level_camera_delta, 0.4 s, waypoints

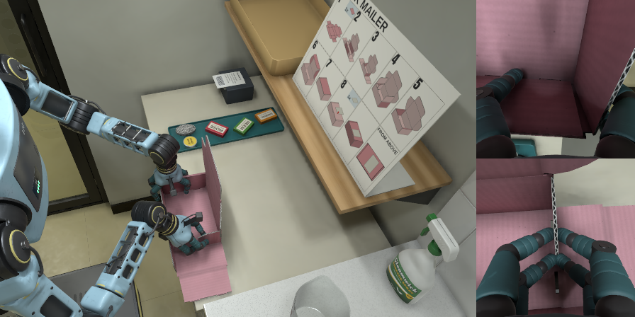R -52 1075 551, 56 82 9, 19 -2 -98, 0, tips 19 -7 129, 19 7 130, -19 6 130, -19 -6 129. L -156 1080 735, 0 100 8, -95 2 -31, 77, tips 19 47 131, 19 -46 131, -19 -46 131, -19 46 131. Base. Camera 1906, 4 78 63, 100 -6 0

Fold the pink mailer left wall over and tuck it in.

R500500500t500507497i500487494m500488494r500512494 L500483502498503491499t500500500i500501500m500500500r500500500 B500500500
